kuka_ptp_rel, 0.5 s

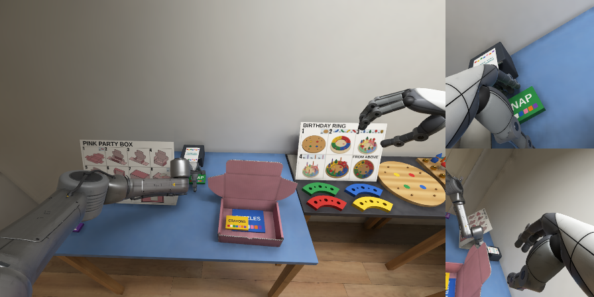R joints 91 116 -105 119 -8 36 93, 487 -353 1329, 27 39 -88, 50 72 47, 48, tips 13 19 134, 25 83 135, 7 83 135, -11 84 131. L joints 57 30 -94 63 29 -33 90, 759 129 829, -1 -12 -99, -100 -1 1, 104, tips 9 10 133, 24 -113 135, 6 -112 135, -11 -113 131. Torso joints 884. Base. Head 0 41. Camera 140 -2 1590, 75 0 -66, 0 -100 0

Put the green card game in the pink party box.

R: GRIP(48.1)
L: PTP_REL {A1 -0.34, A2 -0.67, A3 0.01, A4 -1.37, A5 0.01, A6 0.68, A7 -0.28}
